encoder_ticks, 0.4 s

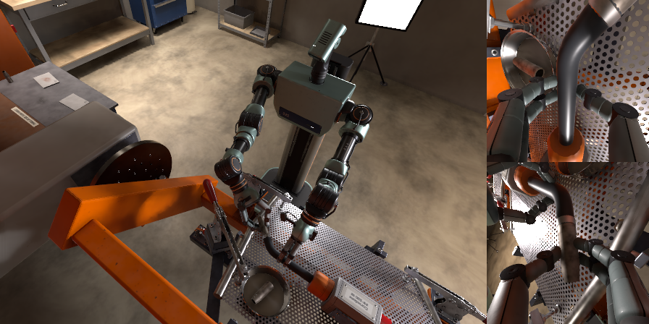R joints 79 -20 29 40 -80 77, 706 149 1095, 15 77 -62, 62 -56 -55, 14, tips 0 -15 144, 12 15 145, -12 17 146. L joints 61 5 75 7 -96 -1, 762 271 1100, 65 -3 -76, -76 0 -65, 21, tips 0 18 144, 12 -20 147, -12 -19 147. Torso joints 652. Camera 1108 279 1938, -55 -32 -78, -57 82 7
2946,1824,2374,2504,1137,2921,14,0,-15,144,12,15,145,-12,17,146,2747,2108,2897,2124,960,2036,21,0,18,144,12,-20,147,-12,-19,147,652

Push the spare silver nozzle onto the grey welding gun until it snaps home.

2970,1819,2326,2513,1167,2909,0,0,8,132,12,-3,138,-12,-2,138,2745,2106,2909,2129,945,2035,6,0,-4,133,12,2,138,-12,3,137,652
